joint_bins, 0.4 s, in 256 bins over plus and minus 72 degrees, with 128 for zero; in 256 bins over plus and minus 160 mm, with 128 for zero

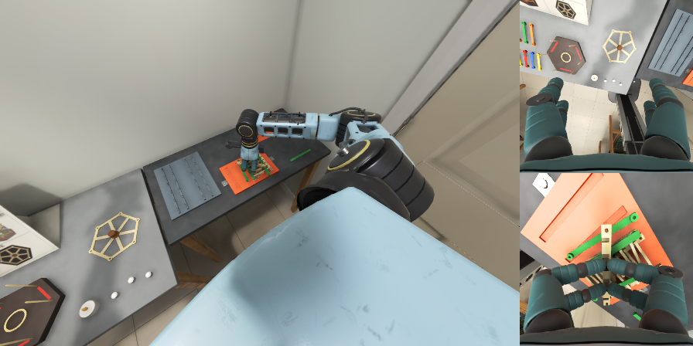R joints 26 64 -43 105 63 -83 85, 420 -338 844, 0 0 -100, 59 -81 0, 1, tips 19 -8 108, 19 9 108, -19 9 109, -19 -8 108. L joints 97 40 -70 76 -90 115 -53, 533 249 1180, 0 0 -100, 0 -100 0, 112, tips 19 66 131, 19 -66 131, -19 -66 131, -19 66 131. Torso joints 745. Base. Head -47 57. Camera 102 -52 1432, 38 -40 -84, -73 -69 0

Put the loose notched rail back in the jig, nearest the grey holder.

134 124 122 127 127 126 84 0 128 128 128 128 128 128 128 128 128 128 128 128 128 128 128 128 128 128 128 255 128 128 128 128 128 128 128 128 128 128 128 128 128 128 128 128 128 128
